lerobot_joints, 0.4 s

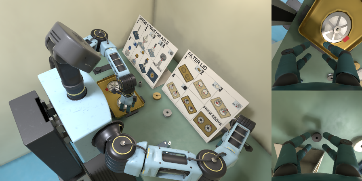R joints 80 48 -95 60 -89 75 6, 566 -387 40, 0 1 -100, -99 -11 0, 31, tips 19 -23 131, 19 23 131, -19 23 131, -19 -23 131. L joints 80 33 -100 130 -106 85 131, 294 65 66, -1 2 -100, 84 54 1, 31, tips 19 23 131, 19 -24 131, -19 -23 131, -19 23 131. Torso joints 750. Base. Camera -19 -445 967, 36 51 -78, 82 -58 0
{"right_j1.pos": 79.6, "right_j2.pos": 48.4, "right_j3.pos": -95.2, "right_j4.pos": 60.4, "right_j5.pos": -89.4, "right_j6.pos": 75.0, "right_j7.pos": 5.9, "right_grip.pos": 27, "right_thumb_x.pos": 18.6, "right_thumb_y.pos": -23.5, "right_thumb_z.pos": 131.3, "right_index_x.pos": 18.6, "right_index_y.pos": 23.3, "right_index_z.pos": 130.9, "right_middle_x.pos": -18.6, "right_middle_y.pos": 22.9, "right_middle_z.pos": 131.1, "right_ring_x.pos": -18.6, "right_ring_y.pos": -22.8, "right_ring_z.pos": 131.2, "left_j1.pos": 79.8, "left_j2.pos": 33.3, "left_j3.pos": -100.2, "left_j4.pos": 130.1, "left_j5.pos": -106.4, "left_j6.pos": 84.7, "left_j7.pos": 131.2, "left_grip.pos": 28, "left_thumb_x.pos": 18.7, "left_thumb_y.pos": 23.4, "left_thumb_z.pos": 130.9, "left_index_x.pos": 18.6, "left_index_y.pos": -23.8, "left_index_z.pos": 131.4, "left_middle_x.pos": -18.6, "left_middle_y.pos": -23.0, "left_middle_z.pos": 131.2, "left_ring_x.pos": -18.6, "left_ring_y.pos": 23.0, "left_ring_z.pos": 131.1, "t1.pos": 749.6, "forward.pos": 0.0, "left.pos": 0.0, "turn_left.pos": 0.0}

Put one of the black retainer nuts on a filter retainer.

{"right_j1.pos": 79.6, "right_j2.pos": 48.4, "right_j3.pos": -95.2, "right_j4.pos": 60.4, "right_j5.pos": -89.4, "right_j6.pos": 75.0, "right_j7.pos": 5.8, "right_grip.pos": 27, "right_thumb_x.pos": 18.6, "right_thumb_y.pos": -24.0, "right_thumb_z.pos": 130.9, "right_index_x.pos": 18.6, "right_index_y.pos": 23.0, "right_index_z.pos": 130.8, "right_middle_x.pos": -18.6, "right_middle_y.pos": 22.7, "right_middle_z.pos": 130.9, "right_ring_x.pos": -18.6, "right_ring_y.pos": -22.4, "right_ring_z.pos": 130.5, "left_j1.pos": 75.7, "left_j2.pos": 2.6, "left_j3.pos": -97.4, "left_j4.pos": 111.7, "left_j5.pos": -106.4, "left_j6.pos": 88.3, "left_j7.pos": 144.8, "left_grip.pos": 28, "left_thumb_x.pos": 18.7, "left_thumb_y.pos": 23.5, "left_thumb_z.pos": 130.9, "left_index_x.pos": 18.6, "left_index_y.pos": -23.5, "left_index_z.pos": 131.3, "left_middle_x.pos": -18.6, "left_middle_y.pos": -22.8, "left_middle_z.pos": 130.4, "left_ring_x.pos": -18.6, "left_ring_y.pos": 23.2, "left_ring_z.pos": 131.1, "t1.pos": 749.7, "forward.pos": -0.1, "left.pos": 0.0, "turn_left.pos": 0.0}
